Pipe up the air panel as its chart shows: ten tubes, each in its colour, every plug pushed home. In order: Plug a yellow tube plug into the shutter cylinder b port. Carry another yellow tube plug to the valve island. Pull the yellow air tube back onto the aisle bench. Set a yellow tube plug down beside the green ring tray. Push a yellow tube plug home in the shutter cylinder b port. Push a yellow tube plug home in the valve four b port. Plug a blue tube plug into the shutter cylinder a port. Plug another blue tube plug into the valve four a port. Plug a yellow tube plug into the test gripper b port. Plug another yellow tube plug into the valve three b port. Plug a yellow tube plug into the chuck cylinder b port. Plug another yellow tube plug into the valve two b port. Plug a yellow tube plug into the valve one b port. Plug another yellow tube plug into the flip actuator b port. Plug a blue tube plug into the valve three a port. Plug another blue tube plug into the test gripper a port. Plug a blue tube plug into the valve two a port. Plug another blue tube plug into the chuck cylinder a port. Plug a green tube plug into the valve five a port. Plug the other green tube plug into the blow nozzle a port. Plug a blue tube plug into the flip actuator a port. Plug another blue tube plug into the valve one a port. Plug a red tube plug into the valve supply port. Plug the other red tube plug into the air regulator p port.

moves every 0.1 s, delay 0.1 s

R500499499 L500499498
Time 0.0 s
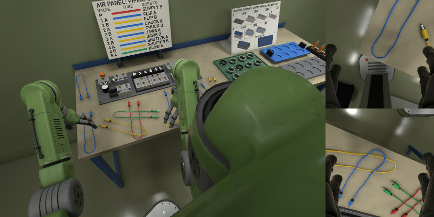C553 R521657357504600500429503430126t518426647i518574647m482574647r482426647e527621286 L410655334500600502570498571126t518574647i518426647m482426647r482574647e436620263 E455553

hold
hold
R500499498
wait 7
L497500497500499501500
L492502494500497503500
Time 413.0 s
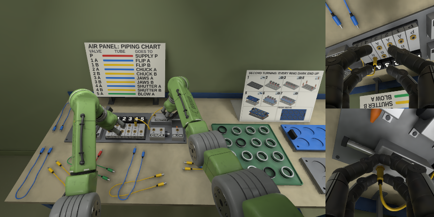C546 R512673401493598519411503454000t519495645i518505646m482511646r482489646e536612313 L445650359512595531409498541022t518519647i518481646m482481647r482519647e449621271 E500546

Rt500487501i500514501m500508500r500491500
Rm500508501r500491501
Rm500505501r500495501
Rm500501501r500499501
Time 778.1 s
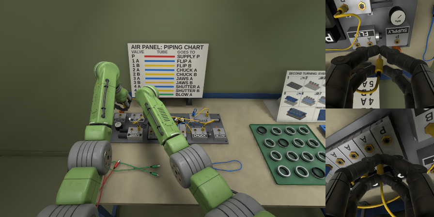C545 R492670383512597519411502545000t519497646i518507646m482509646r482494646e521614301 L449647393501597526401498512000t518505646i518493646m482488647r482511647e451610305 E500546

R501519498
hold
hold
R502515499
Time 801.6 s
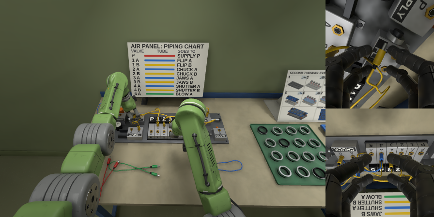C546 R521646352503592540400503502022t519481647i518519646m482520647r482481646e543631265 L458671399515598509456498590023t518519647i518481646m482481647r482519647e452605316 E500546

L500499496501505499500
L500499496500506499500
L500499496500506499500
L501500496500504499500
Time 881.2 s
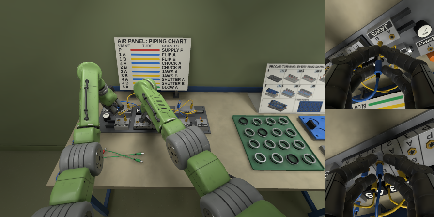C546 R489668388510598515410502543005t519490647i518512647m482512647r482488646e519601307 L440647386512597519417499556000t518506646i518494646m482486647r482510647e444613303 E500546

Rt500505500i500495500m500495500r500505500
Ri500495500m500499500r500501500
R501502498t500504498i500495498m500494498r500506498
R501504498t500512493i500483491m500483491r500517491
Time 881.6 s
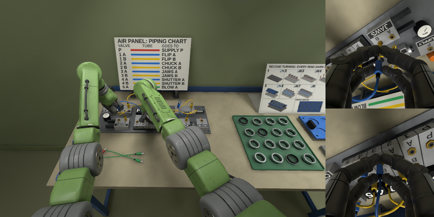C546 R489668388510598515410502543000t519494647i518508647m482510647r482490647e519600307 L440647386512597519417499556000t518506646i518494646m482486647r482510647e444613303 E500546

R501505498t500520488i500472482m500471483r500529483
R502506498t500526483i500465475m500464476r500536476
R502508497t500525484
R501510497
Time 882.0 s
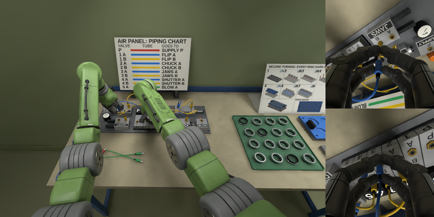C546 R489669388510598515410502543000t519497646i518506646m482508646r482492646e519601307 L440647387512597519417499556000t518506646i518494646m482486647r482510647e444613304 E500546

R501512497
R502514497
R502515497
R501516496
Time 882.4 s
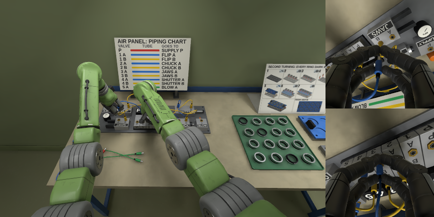C546 R489670389510598517410502543000t519497646i518506646m482508645r482492645e518601308 L440647387512597519417499556000t518506646i518494646m482486647r482510647e444613304 E500546

hold
hold
hold
hold
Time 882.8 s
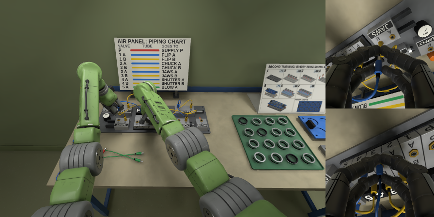C546 R489671389510598517410502543000t519497646i518506646m482508645r482492645e518602308 L440647387512597519417499556000t518506646i518494646m482486647r482510647e444613305 E500546

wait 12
R501510496
R501508496
R501506496
R501504496
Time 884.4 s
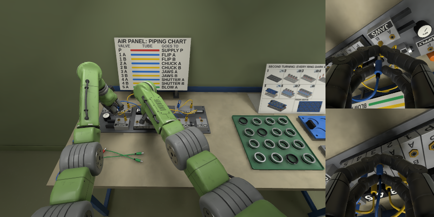C546 R489671389510598516410502543000t519497646i518506646m482508645r482492645e518602308 L440647387512597519417499556000t518506646i518494646m482486647r482510647e444613304 E500546

R501502496
R501499496
R501497497
R501496497
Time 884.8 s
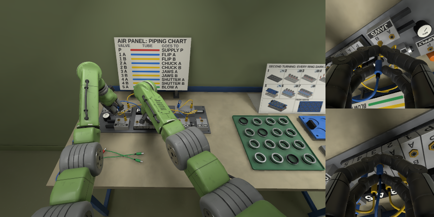C546 R489670388510598515410502543000t519497646i518506646m482508646r482492646e519601307 L440647386512597519417499556000t518506646i518494646m482486647r482510647e444613303 E500546

hold
hold
hold
hold
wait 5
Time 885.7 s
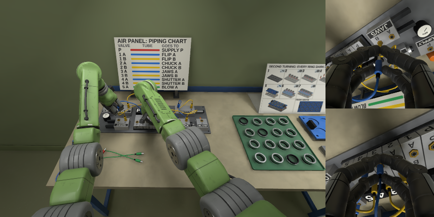C546 R489670387510598515410503543000t519497646i518506646m482508646r482492646e519601307 L440647386512597519417499556000t518506646i518494646m482486647r482510647e444613303 E500546

hold
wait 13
R500498498i500466477
R500499498t500516490i500475485m500474485r500526485
Rt500499498i500495496m500493496r500507496
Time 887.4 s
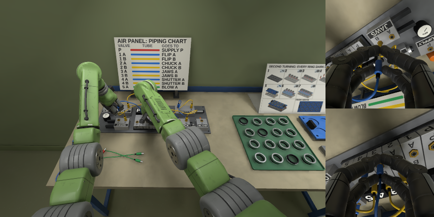C546 R489670388510598515410503543000t519497646i518506646m482508646r482492646e519601307 L440647386512597519417499556000t518506646i518494646m482486647r482510647e444613303 E500546

Rt500487500i500509500m500508500r500492500
Rt500487501i500512501m500510501r500490501
Ri500511502m500510501r500489501
Rm500505501r500494501
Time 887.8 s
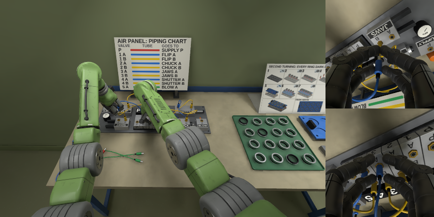C546 R489670388510598515410502543014t519485646i518514646m482515646r482485646e519601307 L440647386512597519417499556000t518506646i518494646m482486647r482510647e444613303 E500546

Rm500501500r500499500
hold
hold
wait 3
R500497494501500499500
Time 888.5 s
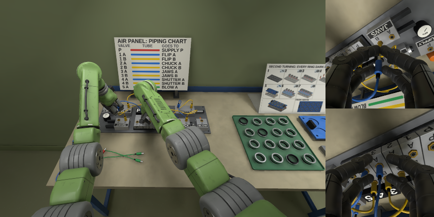C546 R489670388510598515410502543019t519482647i518518647m482518646r482482646e519601307 L440647386512597519417499556000t518506646i518494646m482486647r482510647e444613303 E500546

R498494490503500498500
R496490486504499498500
R495487484503499499500
R494486483502498499500 L499501499501500500500
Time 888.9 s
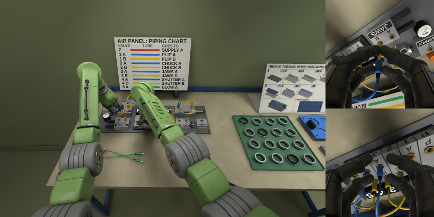C546 R487668384512597519409503542019t519482647i518518647m482518646r482482646e519604303 L440647386512597519417499556000t518506646i518494646m482486647r482510647e444613303 E500546

R494485484502496499500 L497504501502500499500
R495484484501495499500 L495507503502500498500
R497483483501494499500t500499500i500501500m500501500r500499500 L494508503502500498500
R501484483501492499500 L494509503502500497500
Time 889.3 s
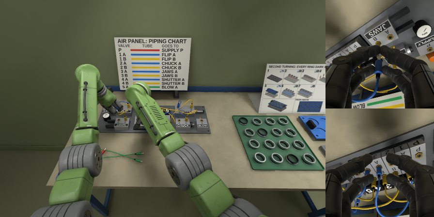C546 R485661378512597522407503537019t519482647i518518647m482518646r482482646e519606297 L438649388514597521417500556000t518506646i518494646m482486647r482510647e443614303 E500546

R506485483502490499500 L494510503503500497500
R511487485502489499500 L494510503503500498500
R515489486501489499500 L494511503502500498500
R517491488501489500500e513512489 L495511503502500498500e497501501
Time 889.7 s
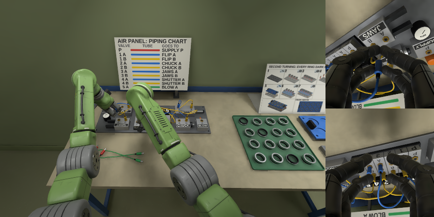C546 R487655372509596527403503523021t519481647i518518647m482519646r482481647e522610289 L435654390517596524417501556000t518506646i518494646m482486647r482510647e441616303 E500546

R518492491501488500500 L496512502502500498500
R520494492501488500500 L496513501502500499500
R521494493501488499500 L497512501502500499500
R522496494501489499500 L498512500
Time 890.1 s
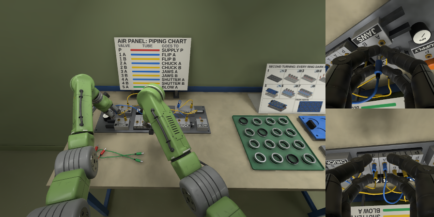C546 R494652368504595530400502506021t519481647i518518647m482519646r482481647e528615284 L433660391520595526418502557000t518506646i518494646m482486647r482510647e439617302 E500546

R523496495501489500500 L499512500501500499500
R523498495501489500500 L500512499
R521499496500490500500 L501511499
R517500497500492500500 L501509499
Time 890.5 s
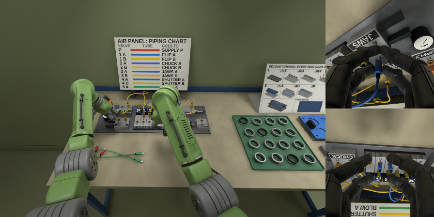C546 R503651367499595532401503490021t519481647i518518647m482519646r482481647e534618280 L432665392521594527418503557000t518506646i518494646m482486647r482510647e438619302 E500546

R512499498500495500500 L501507499
R506499498500497500500
hold
hold
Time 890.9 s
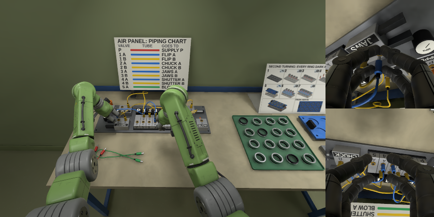C546 R507651366497595532401503483021t519481647i518518647m482519646r482481647e537619278 L432668392521594527418502557000t518506646i518494646m482486647r482510647e438621302 E500546

R501500499
hold
L501501499
L501503499
L501504499
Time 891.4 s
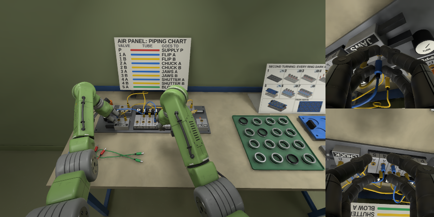C546 R507651366497595532401503483021t519481647i518518647m482519646r482481647e537619278 L432669392521594527418502557000t518506646i518494646m482486647r482510647e439621302 E500546

L501504499
L501504499
L501504499
L501504499
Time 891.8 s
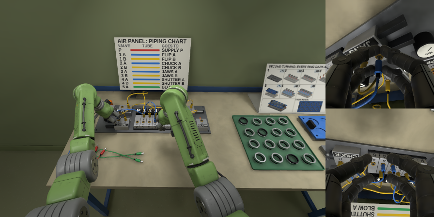C546 R507651366497595532401503483021t519481647i518518647m482519646r482481647e537619278 L432671392521594527418503557000t518506646i518494646m482486647r482510647e439621301 E500546

L501504498
hold
hold
hold
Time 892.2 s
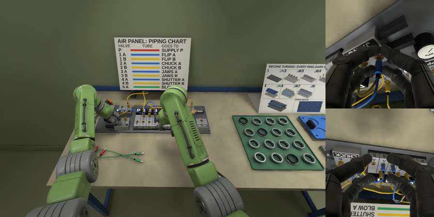C546 R507651366497595532401503483021t519481647i518518647m482519646r482481647e537619279 L432672392521594527418502557000t518506646i518494646m482486646r482510646e439622301 E500546

L501500499
L501499498
L501499498t500500499i500502498m500506498r500495498
Lt500505500i500495500m500501500r500501500
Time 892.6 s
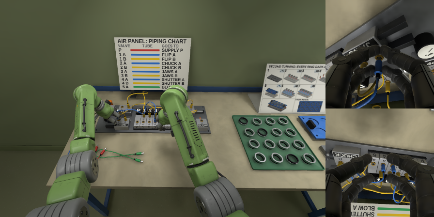C546 R507651366497595532401503483021t519481647i518518647m482519646r482481647e537619278 L432671392521594527418502557000t518506646i518494646m482486646r482510646e439622301 E500546

L501499499t500509500i500491500m500498500r500505500
Li500491501r500506500
Lm500498500r500505500
Lt500502500m500499500r500502500
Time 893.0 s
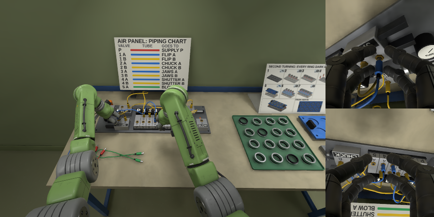C546 R507651366497595532401503483021t519481647i518518647m482519646r482481647e537619278 L432671392521594527418502557013t518515646i518486646m482484647r482515647e439622301 E500546

hold
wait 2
L501496499498500502500
L502493499496500504500
L503491500495500506500
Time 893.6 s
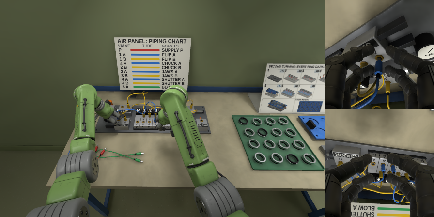C546 R507651366497595532401503483021t519481647i518518647m482519646r482481647e537619278 L432671392520594526418502557016t518516646i518484647m482484647r482516647e439621302 E500546

L503492500495500506500
L502491500495499506500
L502492499496499505500
L501494499497500504500
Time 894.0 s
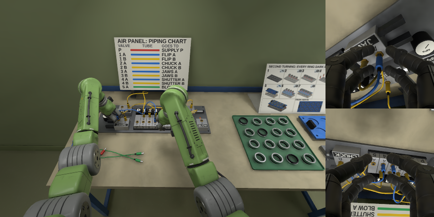C546 R507651366497595532401503483021t519481647i518518647m482519646r482481647e537619278 L433667392512598518417499556016t518516646i518484647m482484647r482516647e441616306 E500546

hold
L501498499
Le499505501
hold
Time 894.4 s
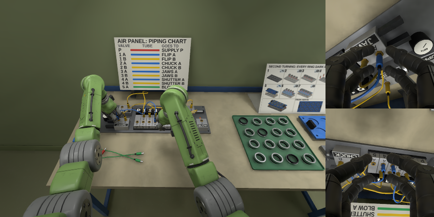C546 R507651366497595532401503483021t519481647i518518647m482519646r482481647e537619278 L433666392509598516417499556016t518516646i518484647m482484647r482516647e442615307 E500546

hold
L501500498
L501501498
L501501498
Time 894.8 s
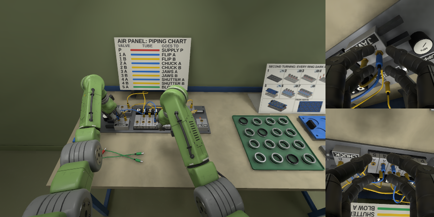C546 R507651366497595532401503483021t519481647i518518647m482519646r482481647e537619278 L433666392509598516417498556016t518516646i518484647m482484647r482516647e442616307 E500546

hold
hold
hold
Lt500496500i500505500m500505500r500495500
hold
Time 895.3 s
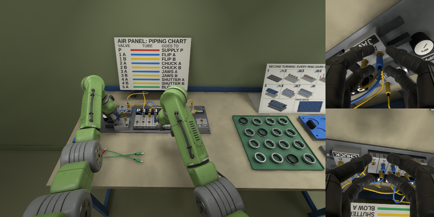C546 R507651366497595532401503483021t519481647i518518647m482519646r482481647e537619278 L433667392509598516417499556016t518516646i518484647m482484647r482516647e442616307 E500546

Lt500496500i500505500m500505500r500495500
Lt500496500i500506500m500505500r500495500
Lt500496500i500505500m500505500r500495500
Lt500496501i500506500m500501500r500499500
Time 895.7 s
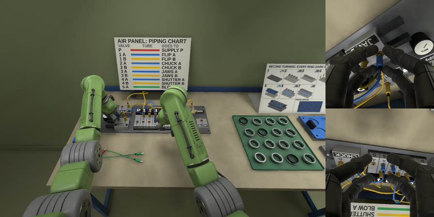C546 R507651366497595532401503483021t519481647i518518647m482519646r482481647e537619278 L433667392509598516417499556003t518510646i518491647m482489647r482511647e442616307 E500546

Lt500496500m500500499r500500499
Lt500499500i500502499m500503499r500497499
L501501498t500495497i500509495m500512495r500488495
L501502498m500512496r500488496
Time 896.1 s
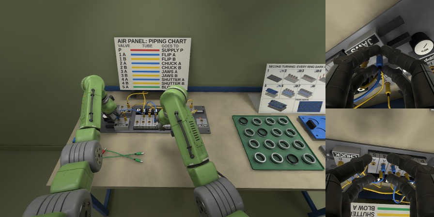C546 R507651366497595532401503483021t519481647i518518647m482519646r482481647e537619278 L433667392509598516417499556000t518508647i518494647m482489647r482511647e442616307 E500546

L501504498t500495497
L500506498500500500500t500495498
L500507498i500508497
L500508498
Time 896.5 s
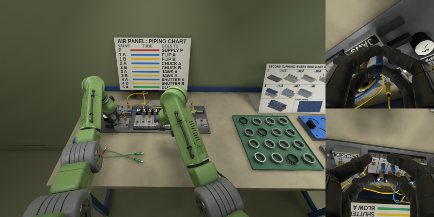C546 R507651366497595532401503483021t519481647i518518647m482519646r482481647e537619279 L433668392510598517417498556000t518507646i518495646m482492646r482508646e442616307 E500546

L500509497
L500511497
L499512497
L499513497
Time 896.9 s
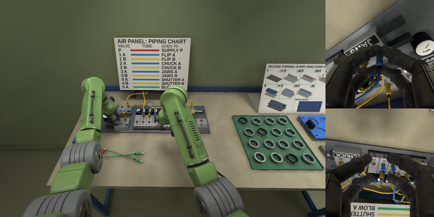C546 R507651367497595532401503483021t519481647i518518647m482519646r482481647e537619279 L433669393510598518417498556000t518507646i518495646m482492646r482508646e441617307 E500546

L499513497
L500513496
L500514495
hold
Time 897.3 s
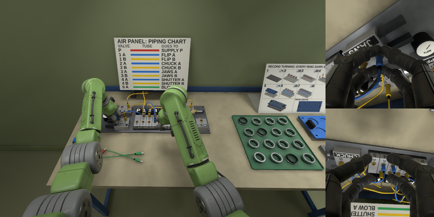C545 R507651367497595532401503483021t519481647i518518647m482519646r482481647e537619279 L433670393510598519417498556000t518507646i518495646m482492646r482508646e441617308 E500546

hold
L499511495
L499509495
L499507496
L499505496
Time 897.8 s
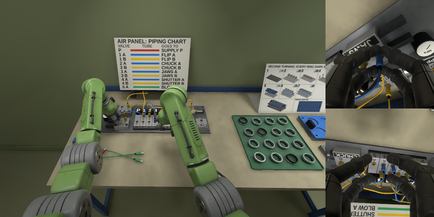C546 R507651367497595532401503483021t519481647i518518647m482519646r482481647e537619279 L433670393510598519417498556000t518507646i518495646m482492646r482508646e441617307 E500546

L499503496
L499502496
L499500496
L499499497
